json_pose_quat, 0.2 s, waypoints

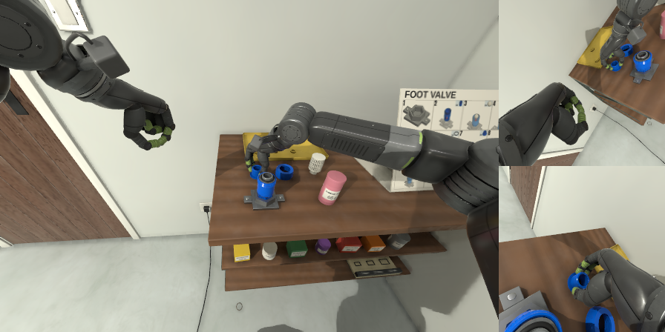R 638 -101 861, 0 0 -100, 86 50 0, 27, tips 15 25 124, 24 65 125, 6 68 125, -10 40 61, -21 39 56. L 549 131 1014, 0 0 -100, -87 50 0, 0, tips 17 -40 106, 19 -51 107, 7 -44 67, -10 -42 59, -21 -41 54. Base. Head -8 22. Camera 225 -12 1202, 78 -12 -61, -13 -99 4
{"right": {"position": [0.638, -0.101, 0.861], "rotation": [0.001, -0.499, -0.867, 0.000], "gripper": 0.027, "thumb": [0.015, 0.025, 0.124], "index": [0.024, 0.065, 0.125], "middle": [0.006, 0.068, 0.125], "ring": [-0.010, 0.040, 0.061], "little": [-0.021, 0.039, 0.056]}, "left": {"position": [0.549, 0.131, 1.014], "rotation": [0.001, -0.502, 0.865, 0.001], "gripper": 0.000, "thumb": [0.017, -0.040, 0.106], "index": [0.019, -0.051, 0.107], "middle": [0.007, -0.044, 0.067], "ring": [-0.010, -0.042, 0.059], "little": [-0.021, -0.041, 0.054]}, "base": [0.000, 0.000, 0.000], "head": [-0.132, 0.386]}

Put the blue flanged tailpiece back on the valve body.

{"right": {"gripper": 0.012, "thumb": [0.017, 0.041, 0.119], "index": [0.023, 0.057, 0.123], "middle": [0.006, 0.060, 0.122], "ring": [-0.010, 0.040, 0.058], "little": [-0.020, 0.040, 0.054]}, "left": {"thumb": [0.017, -0.043, 0.104], "index": [0.019, -0.048, 0.106], "ring": [-0.010, -0.041, 0.060], "little": [-0.021, -0.040, 0.054]}}
